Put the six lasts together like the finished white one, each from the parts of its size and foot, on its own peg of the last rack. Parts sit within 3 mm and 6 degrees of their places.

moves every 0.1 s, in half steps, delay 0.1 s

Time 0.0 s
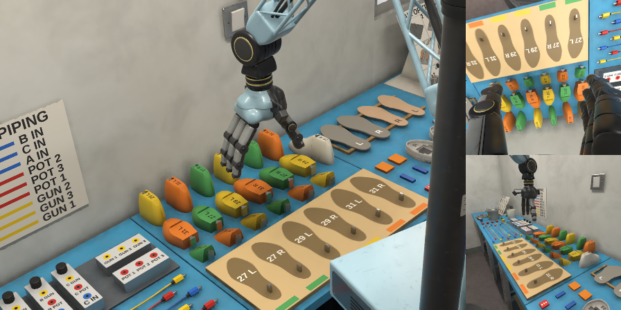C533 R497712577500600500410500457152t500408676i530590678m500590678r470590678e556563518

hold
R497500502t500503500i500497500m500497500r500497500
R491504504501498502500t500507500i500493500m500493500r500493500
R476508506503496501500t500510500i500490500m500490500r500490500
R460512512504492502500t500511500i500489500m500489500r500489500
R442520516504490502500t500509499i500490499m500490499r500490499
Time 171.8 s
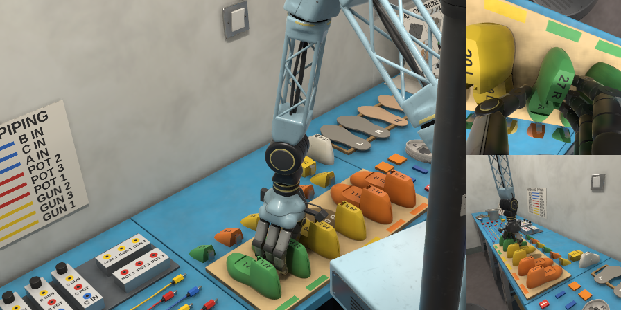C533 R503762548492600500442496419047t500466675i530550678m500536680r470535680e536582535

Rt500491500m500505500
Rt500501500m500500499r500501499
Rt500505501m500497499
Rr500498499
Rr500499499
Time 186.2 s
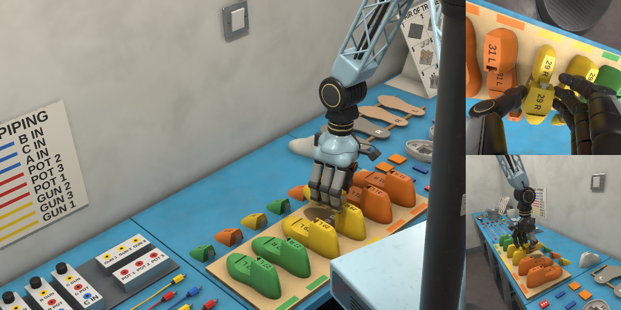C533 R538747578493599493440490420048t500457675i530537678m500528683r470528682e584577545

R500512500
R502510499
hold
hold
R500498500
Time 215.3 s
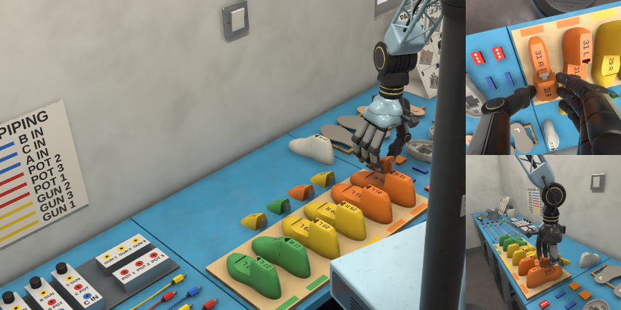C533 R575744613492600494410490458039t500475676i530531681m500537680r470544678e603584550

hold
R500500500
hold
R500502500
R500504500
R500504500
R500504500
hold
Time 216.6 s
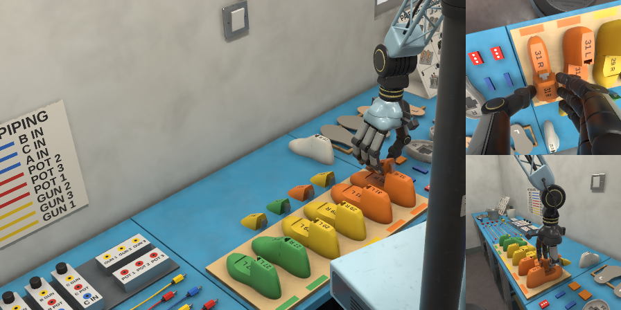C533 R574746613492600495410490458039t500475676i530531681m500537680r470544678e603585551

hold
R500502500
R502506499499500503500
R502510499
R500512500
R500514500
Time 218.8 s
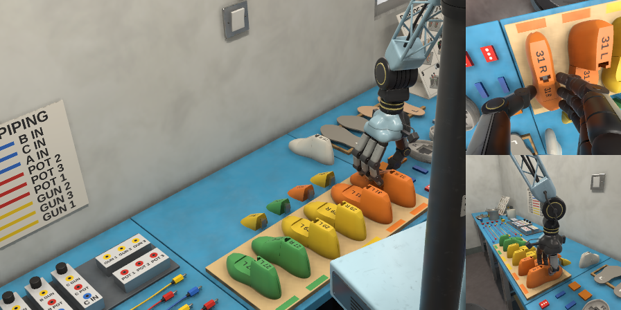C533 R575755613491599494410489458039t500476676i530531681m500537680r470544678e604590556

Rt500497501
Rt500494501
Rt500493501
Rt500495501
R503504501t500501500m500492499
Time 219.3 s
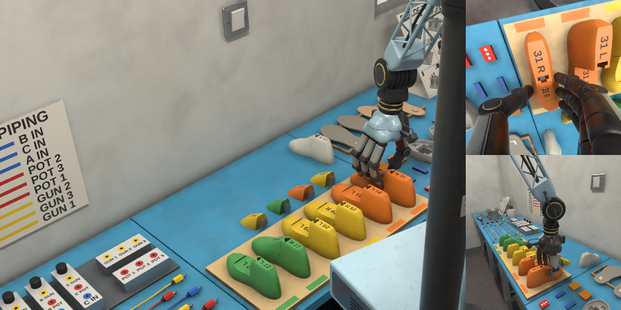C533 R574755613491599494410489458041t500469676i530527680m500533679r470544678e604591556

R506502501t500506499i499491498
R506502501
hold
hold
Rt500487500i500507500m500510500
Rt500485499i500508500
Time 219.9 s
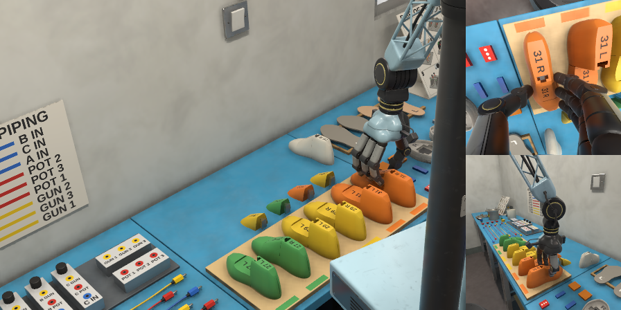C533 R574755613490599494410489458041t500468677i530527680m500533679r470544678e604591556

Ri500508500m500510500
Rt500493500i500505500
Rt500502500i500500499m500500499
Rt500505500i500498498m500498499
Rt500506500
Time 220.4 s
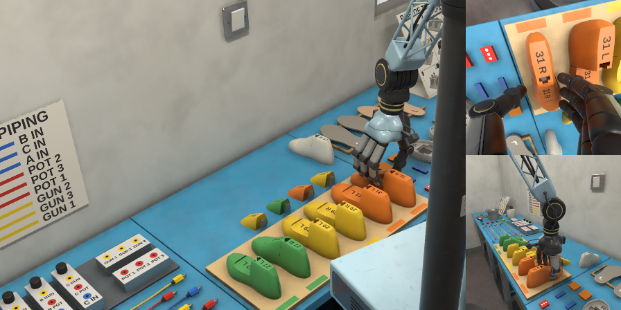C533 R575755613491599494410489458063t500456676i530534680m500542679r470544678e604591556

hold
hold
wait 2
R500492500
R500482500
R499468498
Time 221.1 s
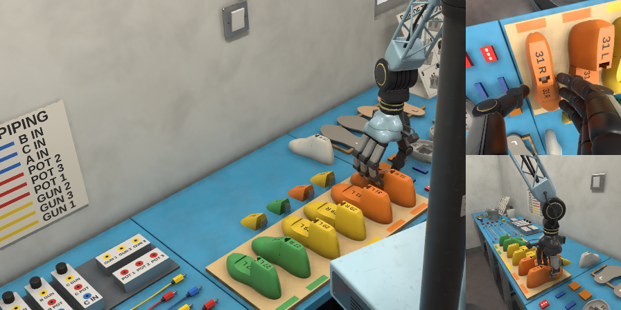C533 R575755613491599494410489458057t500461676i530533678m500541678r470544678e604590556

R494458499
R483448496
R468444492
R440462484
R412488478501498497500
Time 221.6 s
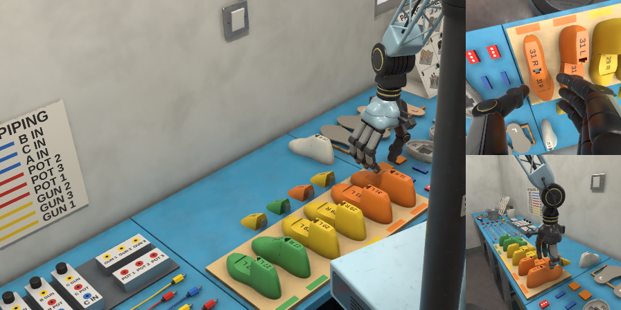C533 R571743612491599495410489458057t500461676i530533678m500541678r470544678e602583549

R399504477
R400504474
R402502473502498499500
R398502475
R395502475502498499500
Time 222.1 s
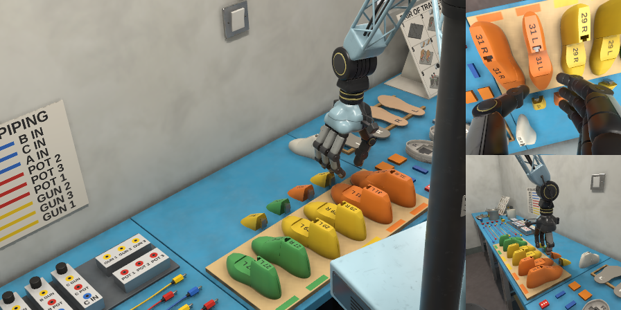C533 R546742606492600495410491457057t500461676i530533678m500541678r470544678e586581549

R398502475
R400504474502498499500
R399506473
R402506473502498499500
R403506475502498499500
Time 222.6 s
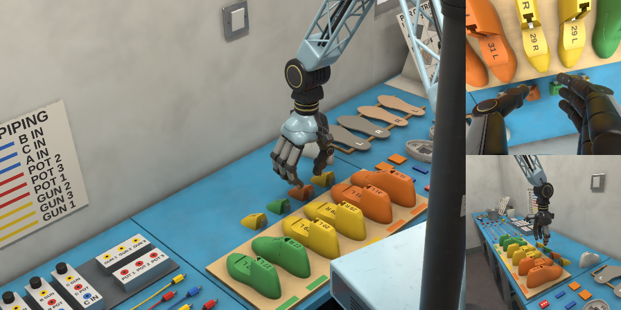C533 R519743599494600496411493456057t500461676i530533678m500541678r470544678e568582548

R403508475502498499500
R405510476
R419524478502498499500
R438538485e435528502
R457546489502500499500
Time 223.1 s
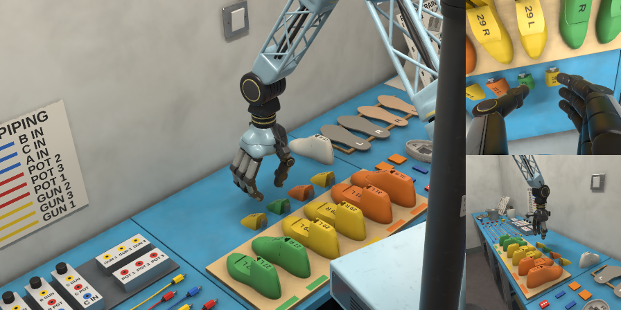C533 R494746593496600497411495454057t500461676i530533678m500541678r470544678e550586547

R471542495503498498500
R485532495
R492520498
hold
hold
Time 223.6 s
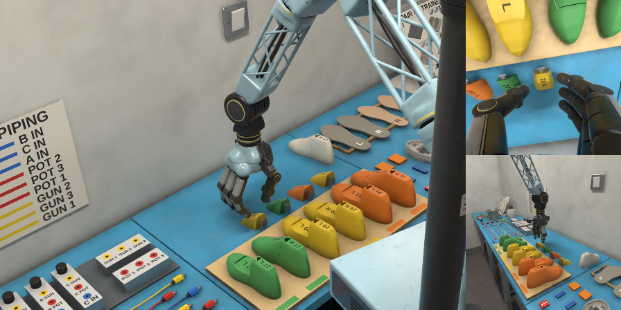C533 R486756591497600498412497453057t500461676i530533678m500541678r470544678e539593549

hold
R500500500
hold
R500504500
R500508500
R500516500
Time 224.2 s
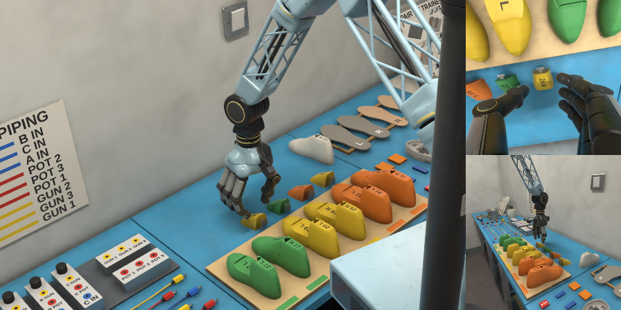C533 R486757591497600499412497453057t500461676i530533678m500541678r470544678e539593549

R500520500
R502524499
R501526497
R502528499
R503526501
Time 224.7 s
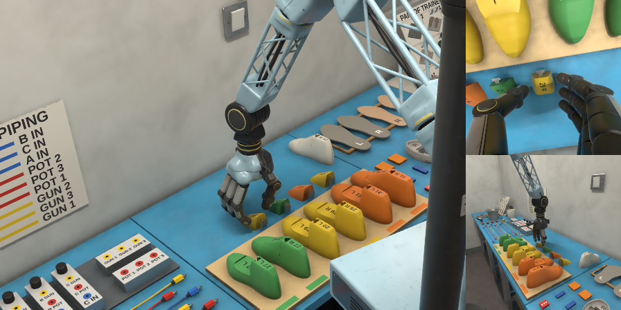C533 R486762591497600498412497453057t500461676i530533678m500541678r470544678e537597551

R503518501
R500512500
hold
hold
hold
